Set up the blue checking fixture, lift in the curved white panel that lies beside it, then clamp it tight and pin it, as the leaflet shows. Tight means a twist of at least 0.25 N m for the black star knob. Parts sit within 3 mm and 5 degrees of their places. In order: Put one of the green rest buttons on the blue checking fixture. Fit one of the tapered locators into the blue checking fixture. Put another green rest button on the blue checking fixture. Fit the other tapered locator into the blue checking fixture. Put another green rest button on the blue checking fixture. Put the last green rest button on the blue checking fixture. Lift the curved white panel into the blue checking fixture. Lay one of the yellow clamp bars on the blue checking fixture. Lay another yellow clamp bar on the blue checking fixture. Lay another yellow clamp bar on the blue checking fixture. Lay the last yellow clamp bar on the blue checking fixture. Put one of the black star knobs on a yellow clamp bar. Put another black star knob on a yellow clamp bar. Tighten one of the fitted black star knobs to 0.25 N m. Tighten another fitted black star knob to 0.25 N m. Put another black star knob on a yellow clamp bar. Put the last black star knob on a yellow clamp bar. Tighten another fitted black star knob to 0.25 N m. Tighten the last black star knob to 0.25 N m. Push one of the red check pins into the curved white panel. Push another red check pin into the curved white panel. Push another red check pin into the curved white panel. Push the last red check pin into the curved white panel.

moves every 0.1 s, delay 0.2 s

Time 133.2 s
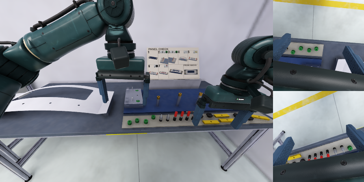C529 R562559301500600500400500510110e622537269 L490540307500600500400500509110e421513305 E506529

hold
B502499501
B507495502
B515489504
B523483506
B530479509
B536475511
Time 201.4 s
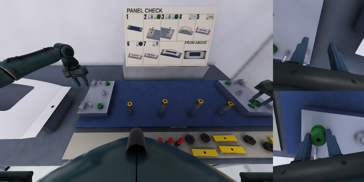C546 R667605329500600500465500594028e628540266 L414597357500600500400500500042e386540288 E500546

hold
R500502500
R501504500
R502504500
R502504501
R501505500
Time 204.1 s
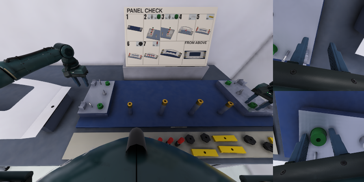C546 R668611329500600500465500594042e627542268 L414597357500600500400500500042e386540288 E500546

R495479501500499500504 L515489484
R485472501500497500500 L526481474
R472472502500493500500 L533475467
R457479504500489500500 L536473463
R446487505500486500500 L533476467
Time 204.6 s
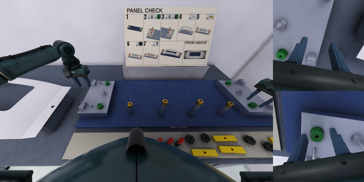C546 R664601330500600500462500592046e629539264 L422591349500600500400500500046e384539286 E500546

R439490506500485501500 L524483475
R436490505500484501500 L515490485
R435489506500484501500 L507496493
R435489506499484501500
R434490506499484501500 L500500500
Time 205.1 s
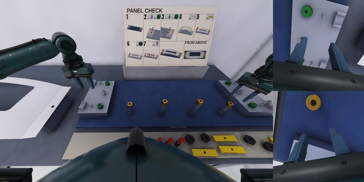C546 R630593332500600501437499577046e632537256 L435582336500600500400500499046e383536284 E500546

R434490506500483500500
R435489506500483500500
R435489506499484501500
R435489506500484501500
R435489506500484501500e483489532 Le500500501
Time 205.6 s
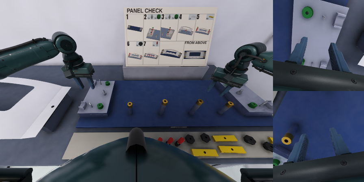C546 R596587335500600500417500555046e628537266 L435582336500600500400500499046e383536284 E500546

R436489506500484501500e479487535
R443491505500486500500e479491531 Le499496500
R458494503500490500500
R475496502500494501500
R488498501500497501500
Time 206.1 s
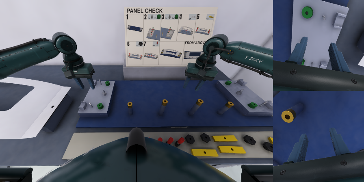C546 R568583336501600500406500533046e620533280 L436582336500600500400500499046e383536284 E500546

hold
R500500500
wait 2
B500501500
B499503500
B498505500
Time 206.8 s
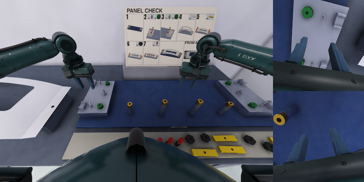C546 R563582337500600500404500530046e617532284 L435582336500600500400500499046e383535284 E500546

B498506500
L500500500 B498507500
B497509500
B496511500
B496513500
